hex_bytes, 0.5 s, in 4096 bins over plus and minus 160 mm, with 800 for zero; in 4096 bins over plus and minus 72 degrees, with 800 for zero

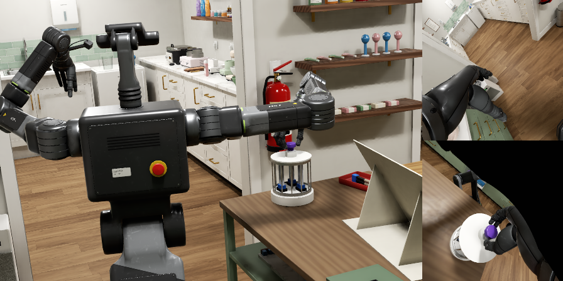R 241 531 1933, -1 100 0, -91 -1 -42, 41, tips 15 19 124, 24 74 125, 6 75 125, -10 40 66, -21 39 60. L -523 315 2052, 0 100 0, 12 0 -99, 96, tips 15 12 123, 21 -106 124, 4 -106 125, -13 -107 122, -28 -104 102. Base. Camera 1625, -2 25 97, 100 7 0

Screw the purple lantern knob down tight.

80A7FF7FD7FB7FDA84DCD82895A7957EC7487D68047537C18018007DB7FE8017D98048017FF800800800000800800800800800800800800800800800800800800800800800800
